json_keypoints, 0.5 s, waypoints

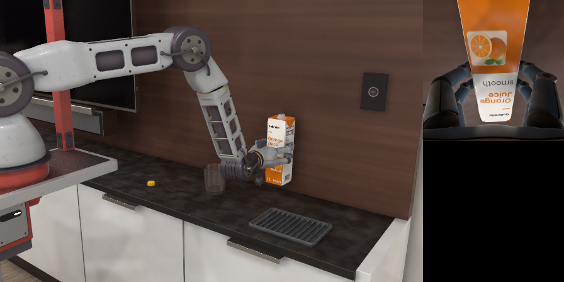R 520 789 167, 0 100 -1, -100 0 0, 61, tips 19 -37 146, 18 40 146, -18 40 146, -18 -37 146. Base. Camera 1153 -430 572, -58 77 -27, 80 60 0
{"arm": {"points": [519.3, 669.3, 167.9, 560.3, 789.1, 167.1, 479.1, 789.4, 167.1], "thumb": [18.6, -37.0, 146.2], "index": [18.4, 40.3, 146.3], "middle": [-18.4, 40.0, 146.5], "ring": [-18.4, -37.0, 146.2]}, "base": [0.0, 0.0, 0.000]}

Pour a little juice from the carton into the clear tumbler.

{"arm": {"points": [503.6, 640.0, 214.4, 536.9, 760.0, 214.1, 470.6, 760.1, 214.0], "thumb": [18.4, -16.1, 141.4], "index": [18.4, 10.8, 139.4], "middle": [-18.4, 10.1, 139.5], "ring": [-18.4, -7.4, 138.2]}}
